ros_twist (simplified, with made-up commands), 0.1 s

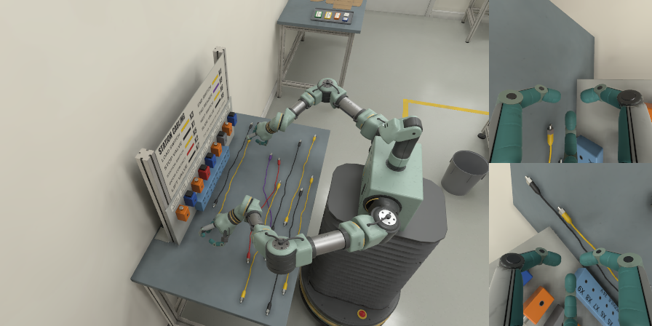R 647 -266 105, 63 -18 -75, -16 92 -35, 32, tips 0 -24 133, 21 12 133, -20 12 132. L 664 326 91, 67 38 -64, 45 47 76, 34, tips 0 25 132, 21 -12 133, -22 -12 132. Base. Camera 265 911 1299, 23 -62 -75, -95 -31 -3

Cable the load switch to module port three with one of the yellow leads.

right_twist: {linear: {x: 0.061, y: -0.063, z: -0.098}, angular: {x: -0.66, y: 0.61, z: -0.25}}
right_gripper: {position: 0.032}
right_thumb: {thumb_x: 0.000, thumb_y: 0.000, thumb_z: 0.000}
right_index: {index_x: 0.000, index_y: 0.000, index_z: 0.000}
right_middle: {middle_x: 0.000, middle_y: 0.000, middle_z: 0.000}
left_twist: {linear: {x: 0.023, y: -0.184, z: -0.066}, angular: {x: 0.06, y: 0.46, z: 0.75}}
left_gripper: {position: 0.034}
left_thumb: {thumb_x: 0.000, thumb_y: 0.000, thumb_z: 0.000}
left_index: {index_x: 0.000, index_y: 0.000, index_z: 0.000}
left_middle: {middle_x: 0.000, middle_y: 0.000, middle_z: 0.000}
cmd_vel: {linear: {x: 0.000, y: 0.000}, angular: {z: 0.00}}
